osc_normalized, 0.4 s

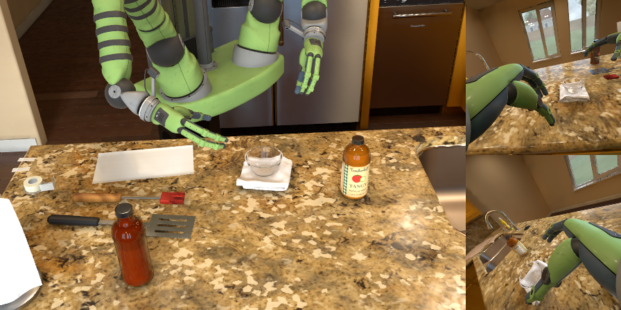R 512 -448 170, 43 76 -48, 88 -47 5, 118, tips 15 -27 141, 23 110 144, 6 110 144. L 519 -115 151, 10 -50 -86, -79 49 -38, 50, tips 15 -9 146, 23 -73 144, 6 -73 143. Camera 1411 -1212 878, -61 56 -56, 70 71 -6

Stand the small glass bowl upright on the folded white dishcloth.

done
